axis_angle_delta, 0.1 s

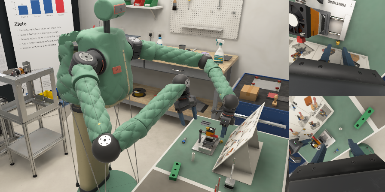R 650 -85 233, 28 5 -96, -46 -87 -18, 71. L 787 150 63, -3 -12 -99, 1 99 -12, 35. Base. Camera 1040 -1224 900, -46 79 -41, 86 51 1

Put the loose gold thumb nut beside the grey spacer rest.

right position: 0.0 0.0 0.0
left position: 0.0 0.0 -0.4
base: 0.0 0.0 0.0
